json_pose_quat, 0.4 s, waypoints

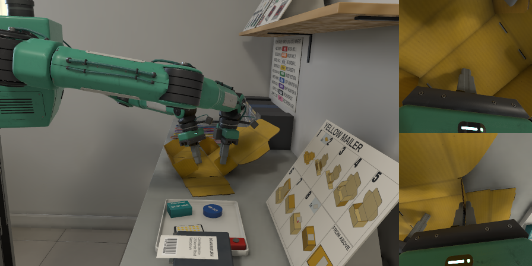R 673 -79 64, -11 0 -99, -1 -100 0, 3. L 624 61 17, 22 -26 -94, -79 -62 -1, 0. Base. Camera 278 -1143 457, 27 93 -25, 96 -27 3
{"right": {"position": [0.673, -0.079, 0.064], "rotation": [0.002, 0.998, -0.005, -0.056], "gripper": 0.003}, "left": {"position": [0.624, 0.061, 0.017], "rotation": [0.072, 0.886, -0.431, 0.157], "gripper": 0.000}, "base": [0.000, 0.000, 0.000]}

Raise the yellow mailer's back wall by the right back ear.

{"right": {"position": [0.648, -0.079, 0.050], "rotation": [0.001, 0.996, 0.000, 0.091], "gripper": 0.005}, "left": {"position": [0.625, 0.061, 0.007], "rotation": [0.071, 0.885, -0.433, 0.157]}}
